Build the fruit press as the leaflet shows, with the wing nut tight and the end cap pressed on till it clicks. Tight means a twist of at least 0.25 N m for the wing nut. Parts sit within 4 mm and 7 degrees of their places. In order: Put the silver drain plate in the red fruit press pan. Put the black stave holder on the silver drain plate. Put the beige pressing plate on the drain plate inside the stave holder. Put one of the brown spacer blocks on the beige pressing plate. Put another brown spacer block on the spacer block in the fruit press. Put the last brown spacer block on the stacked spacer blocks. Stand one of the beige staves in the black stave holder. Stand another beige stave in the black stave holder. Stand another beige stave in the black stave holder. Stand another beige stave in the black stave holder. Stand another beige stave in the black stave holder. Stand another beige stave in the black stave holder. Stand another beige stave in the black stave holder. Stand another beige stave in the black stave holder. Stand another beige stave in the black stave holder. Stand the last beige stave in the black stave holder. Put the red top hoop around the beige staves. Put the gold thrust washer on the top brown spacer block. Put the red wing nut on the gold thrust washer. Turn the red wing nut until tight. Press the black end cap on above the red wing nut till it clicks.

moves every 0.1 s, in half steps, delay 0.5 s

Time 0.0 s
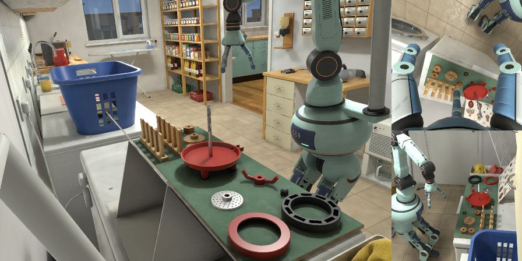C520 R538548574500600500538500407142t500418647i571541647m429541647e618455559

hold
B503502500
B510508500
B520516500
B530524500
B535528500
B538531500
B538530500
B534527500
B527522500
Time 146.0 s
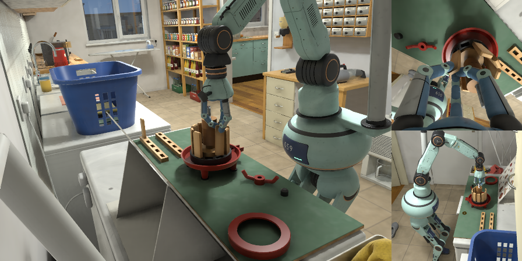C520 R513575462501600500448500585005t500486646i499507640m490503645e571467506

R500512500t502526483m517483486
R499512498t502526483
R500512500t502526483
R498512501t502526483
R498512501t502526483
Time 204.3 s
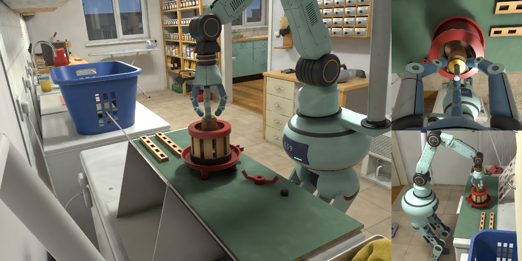C520 R507568473500600497509503600045t500469646i526515647m474515647e573464513

R500448500500490500500
R506422493500466500500
R514412482500436500500
R531446469502416499500
R547502460502408499500
R550540457500408500500
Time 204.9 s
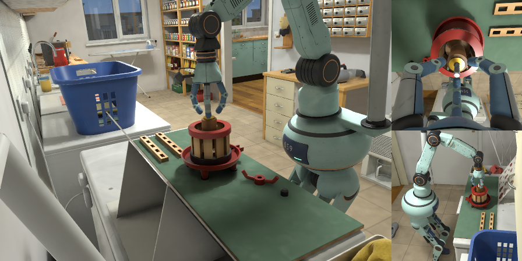C520 R506564473500600497507503600048t500468647i528516647m472516647e574464513

R547554460500406500500
R546560465500408500500
R546562465500406500500
R547560467498408501500
R547560467498408501500
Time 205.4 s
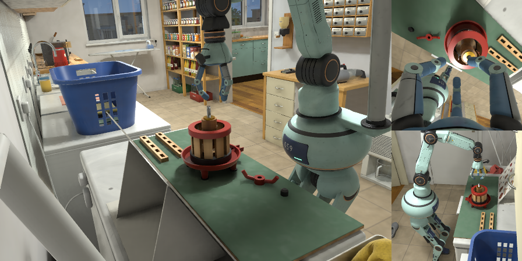C520 R515553466501600499442502581048t500468647i528516647m472516647e580461514

R546560465498406501500
R545562461498406501500
R540566465500406500500
R533570470500406500500
R525574477497422499500
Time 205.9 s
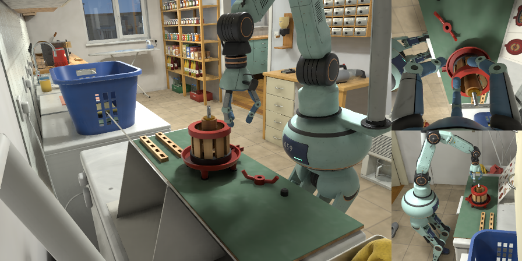C520 R528569456501600500400501506049t500468647i528516647m472516647e580462509

R519580484497442499500
R512568491498464501500
R506550498498484501500
R503528501
R500510500
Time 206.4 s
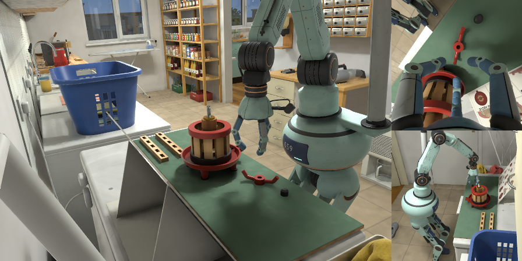C520 R538588447500600501433501426049t500468647i528516647m472516647e577467500

hold
hold
hold
R500518500
R501538502
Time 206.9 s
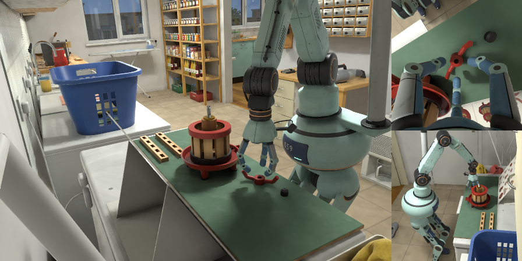C520 R541602445500600500452500413049t500468647i528516647m472516647e572473492

R502542499
R502534499
R502520499
R500506500
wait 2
Rt500505500i495497500m505497500
